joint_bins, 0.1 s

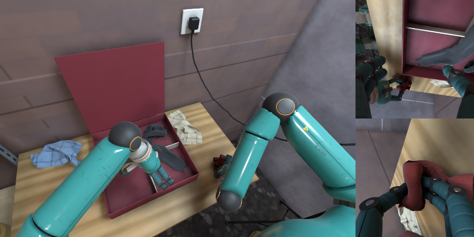R joints 147 22 -113 126 83 -102 -5, 419 -96 783, 59 -56 -58, -41 41 -81, 10, tips 0 -15 144, 12 12 145, -12 13 146. L joints 105 85 -49 116 116 -87 -114, 456 184 896, -3 -34 -94, 99 9 -6, 95, tips 0 56 146, 12 -55 146, -12 -55 147. Torso joints 299. Base. Camera 224 278 1447, 56 -34 -75, -43 -90 8

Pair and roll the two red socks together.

128 128 128 128 128 128 128 1 128 128 128 128 128 128 128 128 128 128 128 128 128 128 128 128 192 128 128 128 128 128 128 128 128 128 128 128 128 128
